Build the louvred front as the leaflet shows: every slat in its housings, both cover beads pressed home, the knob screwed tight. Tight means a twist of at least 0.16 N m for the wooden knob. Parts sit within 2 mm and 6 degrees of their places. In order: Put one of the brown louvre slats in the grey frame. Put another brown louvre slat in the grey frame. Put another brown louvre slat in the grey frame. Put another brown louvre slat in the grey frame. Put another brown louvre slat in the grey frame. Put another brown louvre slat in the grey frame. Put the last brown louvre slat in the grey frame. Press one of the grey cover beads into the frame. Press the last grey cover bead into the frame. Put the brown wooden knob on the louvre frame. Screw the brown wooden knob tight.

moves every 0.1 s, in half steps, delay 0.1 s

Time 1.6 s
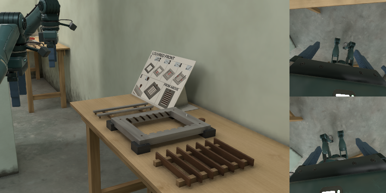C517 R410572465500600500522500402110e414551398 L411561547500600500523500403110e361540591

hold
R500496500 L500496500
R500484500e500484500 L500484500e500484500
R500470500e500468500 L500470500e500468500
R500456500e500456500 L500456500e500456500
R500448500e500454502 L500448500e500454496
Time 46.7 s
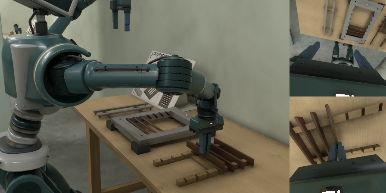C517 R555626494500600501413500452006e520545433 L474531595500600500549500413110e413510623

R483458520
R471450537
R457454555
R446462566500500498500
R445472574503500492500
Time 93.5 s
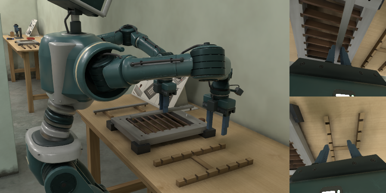C517 R568614510500600500561500421058e542538442 L523612555499600500549500413017e481538617

L540532448
L528532465
L514528482
L507522495
L502516498
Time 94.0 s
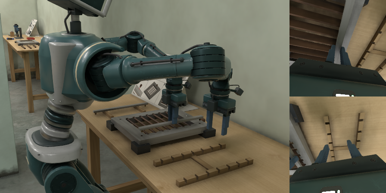C517 R568613510500600500561500421058e542538442 L531620545500600500549500413017e489545605

L500510500
L498506500
L500504500
hold
L500500500
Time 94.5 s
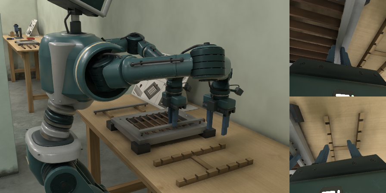C517 R568613510500600500561501421058e542538442 L531622544500600500549500413017e490546604

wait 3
L498500500
L496500500500498500500
L498502500
hold
L500502498
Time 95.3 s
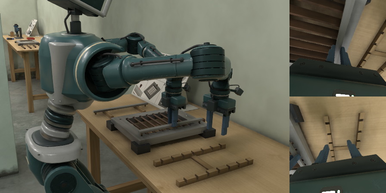C517 R568613510500600500561501421058e542538442 L531622544500600500550500413017e489546604

hold
hold
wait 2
L500502500502502500500
hold
L500502500
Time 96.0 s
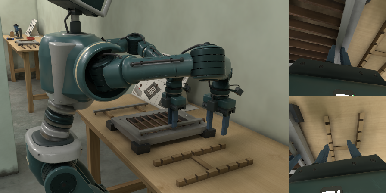C517 R568613510500600500561501421058e542538442 L531623544500600501549501413017e490547604

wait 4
L500500502
L502502502
hold
L500504500
L500504500
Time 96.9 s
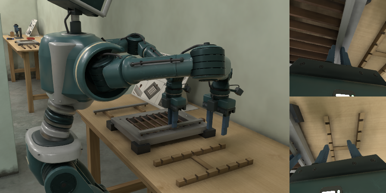C517 R568613510500600500561501421058e542538442 L531623544500600501549501413017e490547604

L500504500
L500504500
hold
hold
hold
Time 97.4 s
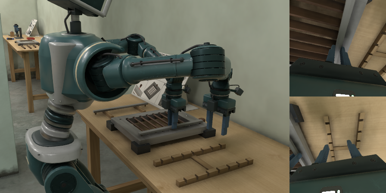C517 R568613510500600500561501421058e542538442 L531624544500600501549501413017e490548604

L500502500
L500506500
L500508500
L500506500
L500506500
L500508500
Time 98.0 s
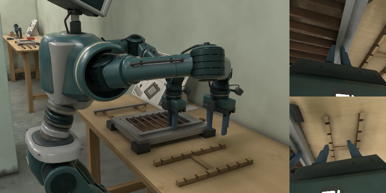C517 R568613510500600500561501421058e542538442 L531625544500600501549501413017e490548603

L500510500
L500512500
L500514500
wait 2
L500518500
L500522500e503506494
L500524500e503506494
L500526500
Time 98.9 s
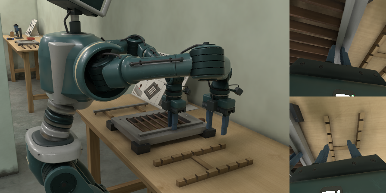C517 R568613510500600500561500421058e542538442 L531626544500600501549500413017e490548603

hold
hold
hold
L500516500
L500510498
L500506500
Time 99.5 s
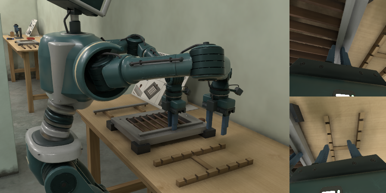C517 R568613510500600500561500421058e542538442 L531626544500600501549501413017e490548603

L500500500
L500496498
L500494498
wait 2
L500494498498500502515
L500494498498500502509
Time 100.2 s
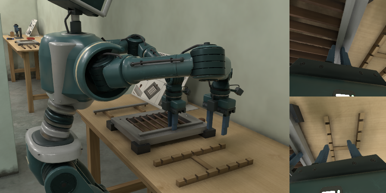C517 R568613510500600500561501421058e542538442 L531626544500600501549501413017e490548603

hold
hold
hold
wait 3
L498502500
hold
